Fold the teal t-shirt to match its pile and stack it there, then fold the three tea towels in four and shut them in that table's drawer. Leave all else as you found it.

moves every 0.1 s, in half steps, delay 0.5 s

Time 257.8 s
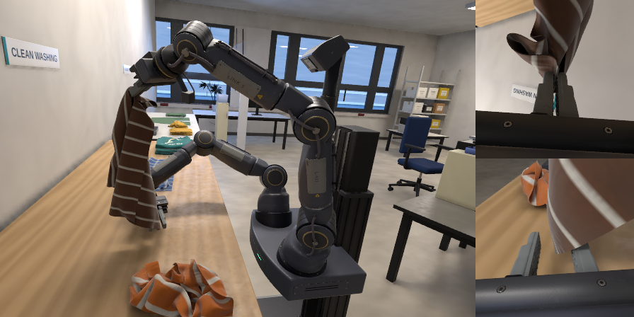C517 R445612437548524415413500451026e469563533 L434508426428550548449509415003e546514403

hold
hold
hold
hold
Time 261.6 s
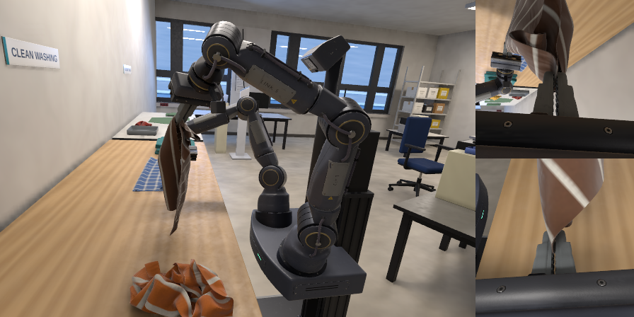C517 R455584496519556419404495474002e516523558 L466522417456572554416487448003e562514397

R515426542515504516500 L531530504490510499500
R515422538515502516500 L529530505489510498500
R514420534515502516500 L529534505489510498500
R514422529514502517500 L528534506490508499500
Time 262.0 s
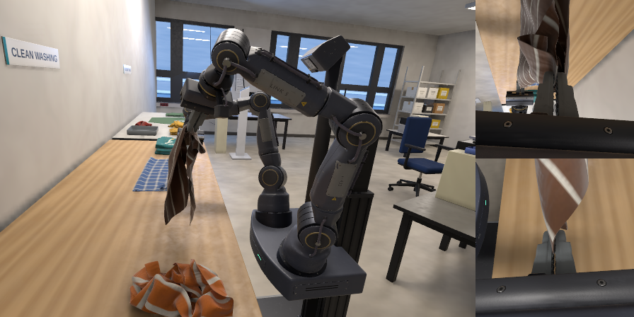C517 R458571508509566426402491480002e530518555 L474528418461577551409477465003e568514396

R513436520511502514500 L523526502493506500500
R510454512508502509500 L514516500494504499500
R504478507 L507508500
R502492503
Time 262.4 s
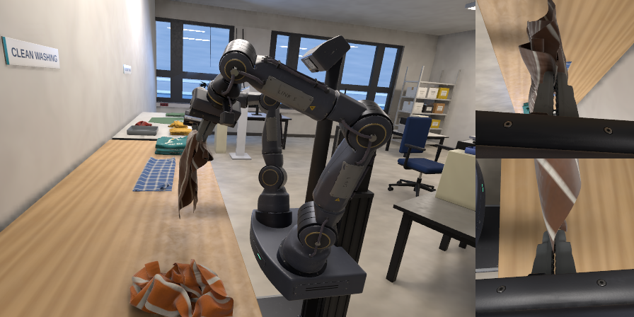C517 R461556517499574433403482481002e539515552 L479534419465581548407474475003e573514395

hold
hold
hold
hold
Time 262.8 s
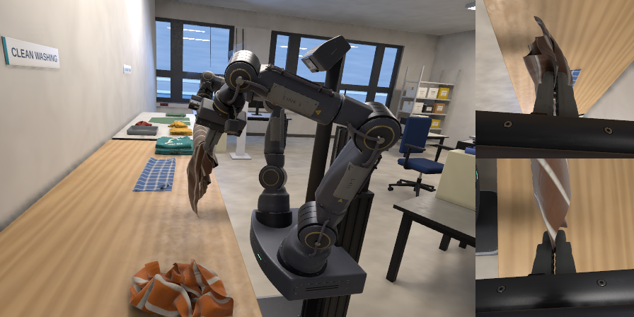C517 R463543522491579440405475481002e544514551 L484540419468583545405474481003e577515395

hold
hold
hold
hold
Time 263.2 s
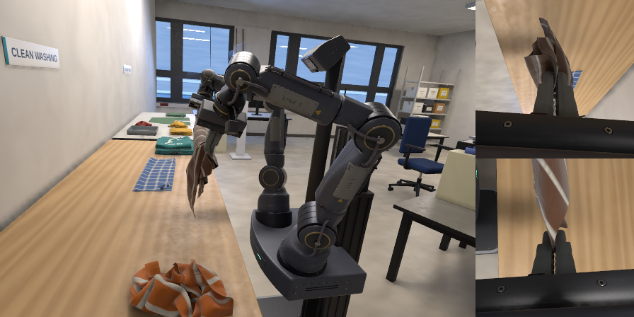C517 R463542522491579440405475481002e544514550 L484540420468584545405474481003e577515395

hold
hold
hold
R501516502 L502518499
